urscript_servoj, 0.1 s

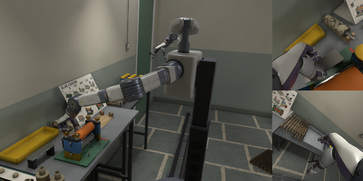R joints 2 70 52 130 87 -112 26, 340 -422 395, 0 0 -100, 100 0 0, 96, tips 15 -12 123, 21 106 124, 4 106 125, -13 107 122, -28 104 102. L joints 77 81 -98 84 92 -39 5, 523 535 91, -12 -7 -99, -99 -2 12, 38, tips 18 -6 125, 22 -59 124, 4 -58 123, -10 -40 66, -21 -39 59. Torso joints 779. Base. Camera -241 1412 701, 37 -88 -30, -91 -40 4
servoj([0.0394, 1.2282, 0.9001, 2.2749, 1.5195, -1.9512, 0.4559]) # right
rq_move(0) # right
set_thumb([0.015, -0.012, 0.123]) # right
set_index([0.021, 0.106, 0.124]) # right
set_middle([0.004, 0.106, 0.125]) # right
set_ring([-0.013, 0.107, 0.122]) # right
set_little([-0.028, 0.104, 0.102]) # right
servoj([1.3497, 1.4067, -1.7133, 1.4602, 1.5980, -0.6813, 0.0825]) # left
rq_move(154) # left
set_thumb([0.018, -0.006, 0.125]) # left
set_index([0.022, -0.059, 0.124]) # left
set_middle([0.004, -0.058, 0.123]) # left
set_ring([-0.010, -0.040, 0.066]) # left
set_little([-0.021, -0.039, 0.059]) # left
set_torso([0.779])
set_base([0.000, 0.000, 0.0000])

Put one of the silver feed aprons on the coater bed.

servoj([0.0393, 1.2266, 0.9014, 2.2748, 1.5191, -1.9524, 0.4546]) # right
servoj([1.3437, 1.4080, -1.7141, 1.4602, 1.6006, -0.6709, 0.0800]) # left
rq_move(192) # left
set_thumb([0.018, -0.032, 0.122]) # left
set_index([0.021, -0.047, 0.119]) # left
set_middle([0.004, -0.048, 0.117]) # left
set_ring([-0.010, -0.040, 0.065]) # left
set_base([0.000, 0.000, -0.0002])
